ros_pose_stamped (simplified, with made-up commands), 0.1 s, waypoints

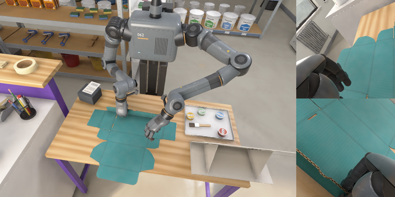R 330 -132 845, -50 0 -87, 87 0 -50, 0, tips 17 33 122, 24 48 124, 6 48 123, -13 47 121. L 519 61 944, 0 0 -100, -64 77 0, 30, tips 17 -24 123, 26 -70 124, 6 -70 124, -15 -70 121. Base. Camera 1028 69 1752, -68 -6 -73, -12 99 3
right_pose: {position: {x: 0.3301, y: -0.1317, z: 0.8446}, orientation: {x: -0.682, y: -0.685, z: 0.181, w: 0.182}}
right_gripper: {position: 0.0000}
right_thumb: {thumb_x: 0.0167, thumb_y: 0.0334, thumb_z: 0.1224}
right_index: {index_x: 0.0235, index_y: 0.0479, index_z: 0.1239}
right_middle: {middle_x: 0.0056, middle_y: 0.0479, middle_z: 0.1232}
right_ring: {ring_x: -0.0125, ring_y: 0.0468, ring_z: 0.1208}
left_pose: {position: {x: 0.5195, y: 0.0607, z: 0.9439}, orientation: {x: -0.338, y: 0.941, z: 0.001, w: 0.001}}
left_gripper: {position: 0.0299}
left_thumb: {thumb_x: 0.0167, thumb_y: -0.0239, thumb_z: 0.1234}
left_index: {index_x: 0.0257, index_y: -0.0703, index_z: 0.1243}
left_middle: {middle_x: 0.0056, middle_y: -0.0704, middle_z: 0.1244}
left_ring: {ring_x: -0.0147, ring_y: -0.0702, ring_z: 0.1212}
base: {forward: 0.0000, left: 0.0000, turn_left: 0.000}

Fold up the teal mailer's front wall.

right_pose: {position: {x: 0.3323, y: -0.1318, z: 0.8443}, orientation: {x: -0.675, y: -0.682, z: 0.201, w: 0.198}}
right_thumb: {thumb_x: 0.0206, thumb_y: 0.0618, thumb_z: 0.1101}
right_index: {index_x: 0.0216, index_y: 0.0281, index_z: 0.1132}
right_middle: {middle_x: 0.0056, middle_y: 0.0406, middle_z: 0.1193}
right_ring: {ring_x: -0.0126, ring_y: 0.0452, ring_z: 0.1198}
left_pose: {position: {x: 0.5197, y: 0.0600, z: 0.9437}, orientation: {x: -0.335, y: 0.942, z: 0.001, w: 0.000}}
left_gripper: {position: 0.0302}
left_thumb: {thumb_x: 0.0166, thumb_y: -0.0236, thumb_z: 0.1237}
left_index: {index_x: 0.0256, index_y: -0.0695, index_z: 0.1249}
left_middle: {middle_x: 0.0056, middle_y: -0.0703, middle_z: 0.1244}
left_ring: {ring_x: -0.0151, ring_y: -0.0702, ring_z: 0.1212}
base: {forward: -0.0001, left: 0.0000, turn_left: 0.000}
